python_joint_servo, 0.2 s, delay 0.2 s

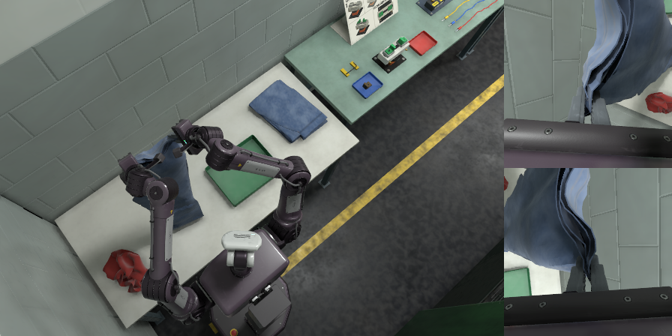R joints 165 20 -111 68 -77 42 51, 511 -74 920, 67 30 -67, 71 1 71, 7. L joints 170 5 -128 58 -80 53 46, 516 88 919, 66 -9 -74, -75 0 -66, 7. Torso joints 933. Base. Camera -120 116 2206, 27 -24 -93, -63 -77 1
right.servo_j([2.877, 0.341, -1.933, 1.181, -1.336, 0.725, 0.886])
right.gripper.move(0.007)
left.servo_j([2.966, 0.082, -2.242, 1.005, -1.397, 0.927, 0.797])
left.gripper.move(0.007)
torso.move(0.933)
base.move(0.000, 0.000, 0.000)

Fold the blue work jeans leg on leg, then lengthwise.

right.servo_j([2.901, 0.358, -1.919, 1.209, -1.350, 0.724, 0.896])
right.gripper.move(0.005)
left.servo_j([2.995, 0.095, -2.225, 1.033, -1.412, 0.924, 0.803])
left.gripper.move(0.005)
base.move(-0.029, -0.004, 0.000)
